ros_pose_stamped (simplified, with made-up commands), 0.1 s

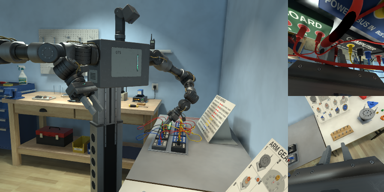R 466 -361 331, 65 30 -70, 42 -91 0, 32. L 153 314 66, -39 -54 -74, 81 -59 0, 11. Base. Camera 1151 -691 513, -76 62 -16, 63 78 3
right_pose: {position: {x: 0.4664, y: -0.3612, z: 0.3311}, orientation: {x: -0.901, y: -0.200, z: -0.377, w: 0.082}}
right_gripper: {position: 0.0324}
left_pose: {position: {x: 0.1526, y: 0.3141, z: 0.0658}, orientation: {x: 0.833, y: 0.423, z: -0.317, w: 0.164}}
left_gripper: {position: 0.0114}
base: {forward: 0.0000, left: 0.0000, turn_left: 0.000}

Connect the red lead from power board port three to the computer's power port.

right_pose: {position: {x: 0.4668, y: -0.3612, z: 0.3309}, orientation: {x: -0.901, y: -0.200, z: -0.377, w: 0.081}}
left_pose: {position: {x: 0.1612, y: 0.3205, z: 0.0667}, orientation: {x: 0.833, y: 0.423, z: -0.318, w: 0.163}}
left_gripper: {position: 0.0003}
